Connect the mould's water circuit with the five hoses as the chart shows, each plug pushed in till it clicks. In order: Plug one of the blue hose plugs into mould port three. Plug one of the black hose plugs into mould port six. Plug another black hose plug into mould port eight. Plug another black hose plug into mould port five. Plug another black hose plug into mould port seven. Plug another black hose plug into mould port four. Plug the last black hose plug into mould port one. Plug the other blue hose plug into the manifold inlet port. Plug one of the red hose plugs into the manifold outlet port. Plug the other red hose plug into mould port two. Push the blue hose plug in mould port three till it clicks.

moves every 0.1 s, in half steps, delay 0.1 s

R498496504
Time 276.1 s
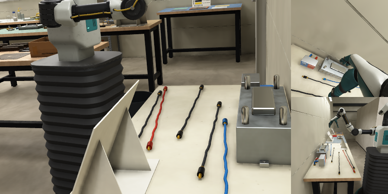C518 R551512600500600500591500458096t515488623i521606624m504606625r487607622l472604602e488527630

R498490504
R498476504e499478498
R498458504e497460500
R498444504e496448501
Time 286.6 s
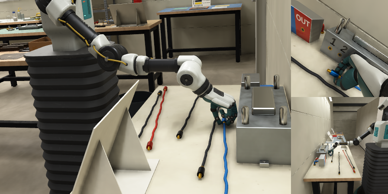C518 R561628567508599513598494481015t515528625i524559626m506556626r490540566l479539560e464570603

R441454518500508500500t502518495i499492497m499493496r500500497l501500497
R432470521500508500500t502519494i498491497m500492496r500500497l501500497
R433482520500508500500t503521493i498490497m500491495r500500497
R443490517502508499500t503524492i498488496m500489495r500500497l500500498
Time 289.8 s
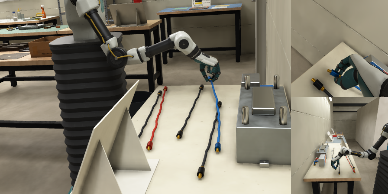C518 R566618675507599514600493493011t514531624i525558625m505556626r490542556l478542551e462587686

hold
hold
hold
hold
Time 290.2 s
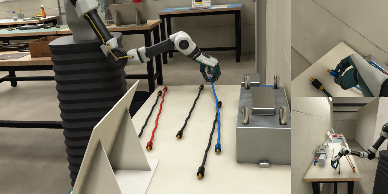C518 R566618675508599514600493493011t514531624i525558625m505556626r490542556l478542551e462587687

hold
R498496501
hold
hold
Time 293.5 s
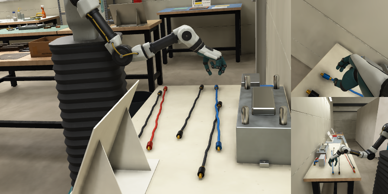C518 R569607672509599510598493481027t515526624i524568625m506568625r490540566l478540559e467585688

R443468402488502503500
R442484396487502504500
R440494396487502504500
R440498396486502502500
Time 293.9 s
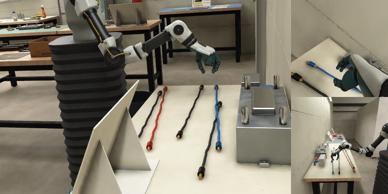C518 R558603651507600502598494480027t515526624i524568625m506568625r490540566l479539559e458584670

R440502396484502502500
R442504396485504504500
R443504400487504504500
R446502403488502503500
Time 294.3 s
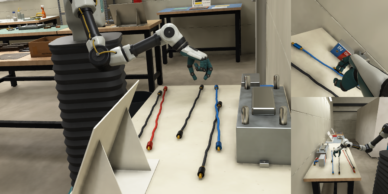C518 R546605630504600492597494478027t515526624i524568625m506568625r490540566l479539559e444578652

R448502411488502501500
R455500421488502501500
R464500437490502503500
R471500450492502502500
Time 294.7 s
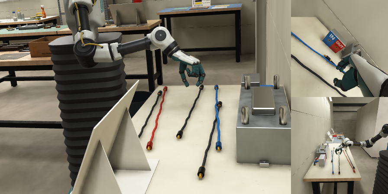C518 R538605614503599485597493478027t515526624i524568625m506568625r490540566l479539559e435570641

R477500461
R481500468496500501500
R488498478496500501500
R493498490
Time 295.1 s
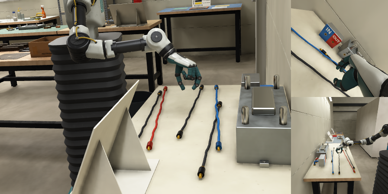C518 R533606606502598482597494478027t515526624i524568625m506568625r490540566l479539559e429562634

hold
hold
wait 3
R501498502
hold
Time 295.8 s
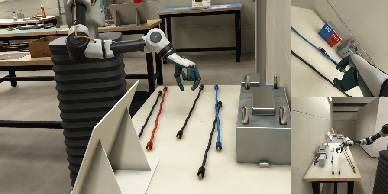C518 R533606605502598481597494478027t515526624i524568625m506568625r490540566l479539559e429562634

hold
hold
B500499500
B500495500
B500489501
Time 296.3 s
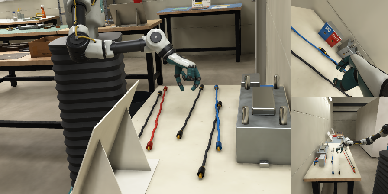C518 R533606605502598481597494478027t515526624i524568625m506568625r490540566l479539559e429562634

B500483502
B500478502
B500472502
B500467503
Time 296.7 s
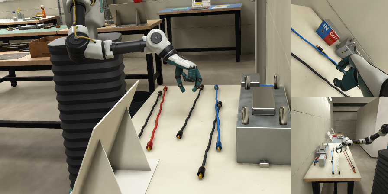C518 R534606599502598481597494478027t515526624i524568625m506568625r490540566l479539559e430562627

B500463503
B500460503
B500457504
B500454504
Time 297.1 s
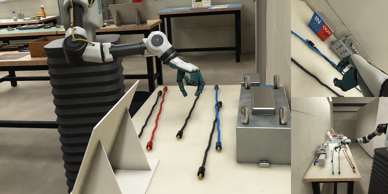C518 R534606582502598481598494479027t515526624i524568625m506568625r490540566l479539559e430562607

B500453504
B500451504
B500451504
B500451504
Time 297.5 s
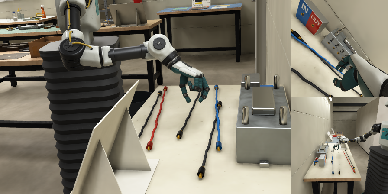C518 R536606563502598481598494480027t515526624i524568625m506568625r490540566l479539559e431562587

R501496504 B500452504
B500454504
B500456504
B500460504
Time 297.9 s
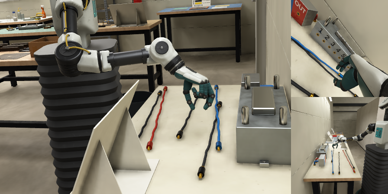C518 R537606545503598481598494481027t515526624i524568625m506568625r490540566l479539559e432562567

B500464503
B500468502
B499472502
B499477502
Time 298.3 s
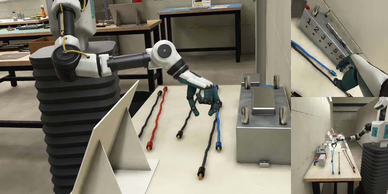C518 R538606531503598481598494482027t515526624i524568625m506568625r490540566l479539559e433562554

B500482502
B500488501
hold
hold
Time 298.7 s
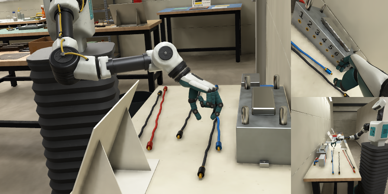C518 R539606524503598481598494483027t515526624i524568625m506568625r490540566l479539559e433562548

hold
hold
hold
hold
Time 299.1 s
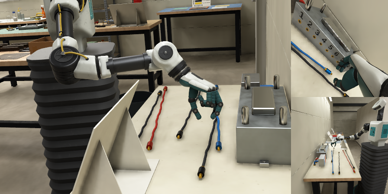C518 R539606525503598481598494483027t515526624i524568625m506568625r490540566l479539559e434562548

hold
hold
hold
R517514504
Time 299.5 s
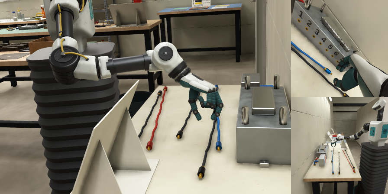C518 R539606524503598481598494483027t515526624i524568625m506568625r490540566l479539559e434562548

R536536504
R549560507
R547568508
R530568508
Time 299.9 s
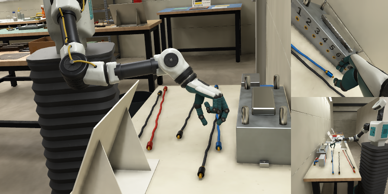C518 R545615525503598482598494482027t515526624i524568625m506568625r490540566l479539559e445573560

R513560505
R500546502
R497534503
R498522502
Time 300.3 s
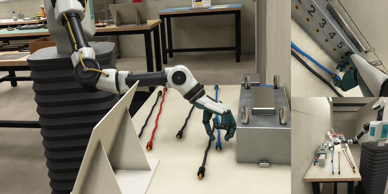C518 R549626526502598481598494483027t515526624i524568625m506568625r490540566l479539559e448577566

R498514502
R500506502
hold
hold
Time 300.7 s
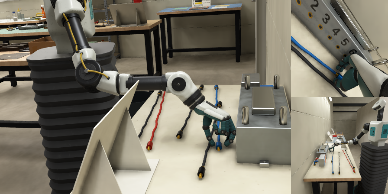C518 R549629526503598481598494483027t515526624i524568625m506568625r490540566l479539559e449578567

hold
R498498500t500504500i500495500m500495500
R496498499
Ri500495500m500495500
Rt500504500i500495500m500495500
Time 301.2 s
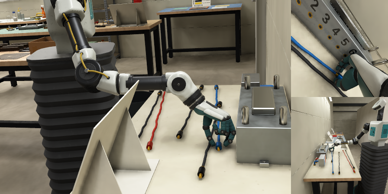C518 R548629525503598481598494483020t515528624i524564625m506564625r490540566l479539559e449578567

Ri500495500m500495500
Rt500504500i500495500m500495500
Rt500499500i500495500m500500499
R500496502i500495500
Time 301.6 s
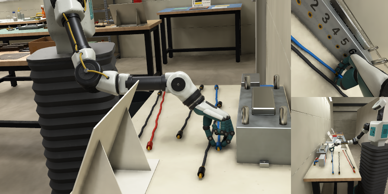C518 R548629525503598481598494483015t515529624i524559625m506560626r490540566l479539559e449578567

R502482508m500501500
R501464514500496500500t501511497i499496498m500494498r500500499
R493450524498484500500t502521494i498494497m499490497r500500497l500500498
R481452533498470502500t502525492i498491496m499488495l501500497
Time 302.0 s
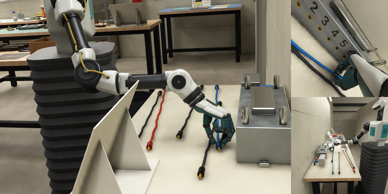C518 R549627526503598481598494483012t515530624i524554625m506560625r490540566l479539559e448577566

R468462540499458504500t502517494i498493497r500500497
R462472541501450506500t499493504i501499502m501501503r500500502l500500502
R463478545502446508500t499494504
R471482543499450506500t499496503m501500502
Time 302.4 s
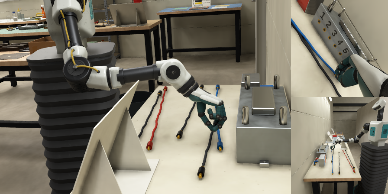C518 R543619534506598482599497513000t515542622i524552626m506552624r491540564l479539558e438570556

R484488528499468504500t500502501m500498501
Rt500504500i500499499m500499500
Rt501510497i498495498m499496498r500501499l500500499
R500498502502500500500t502519492i497491496m499491495r500500497l500500497
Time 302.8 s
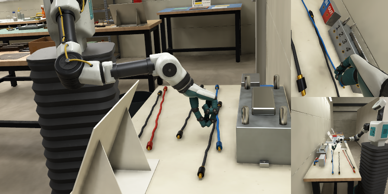C518 R540617539506598482595500532000t515541625i524551625m506552625r490540566l479539559e436568553

Rt503521491i497490496m499490495l501500497
Rt502511496i499494498m500495498r500500497l501501497
R498494502t501504498i499497498m500498499
R498476502t501499499i500501500m499502500
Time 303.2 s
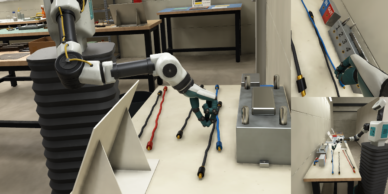C518 R540618539507598483595499532000t515544623i524550625m506550625r491540563l479539556e436568553

R500452502t500490500i501511501m500511501r499500502l500500502
R499432496500508500500t500484501i502516501m500515501l500500503
R498426490500516498500t500484501i501518501m500515501
R498446480502528498500i499510500r500500502l500500502
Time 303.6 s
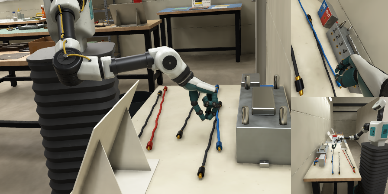C518 R540610538507598483595499530009t515535624i525559626m506559625r490540564l479540557e435563549

R500474473501538496500t500496500i498503499r500500502
R500498471501542496500t500499500
R501506475501538496500
R501506479499530496500
